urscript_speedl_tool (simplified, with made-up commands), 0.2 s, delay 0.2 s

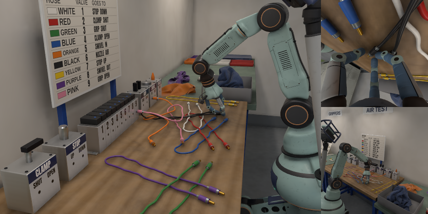R 279 443 1320, 40 91 13, -25 -3 97, 20, tips 0 -33 147, 10 4 146, -9 5 147. Base. Camera 461, 0 30 95, 100 1 0

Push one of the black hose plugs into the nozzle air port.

speedl(in_tool([-0.028, -0.008, -0.054, 0.00, 0.00, 0.00]), a=5)
rq_move(211)
set_thumb([0.000, 0.000, 0.000])
set_index([-0.014, 0.000, 0.002])
set_middle([0.000, 0.000, 0.000])
set_base([0.000, 0.000, 0.00])
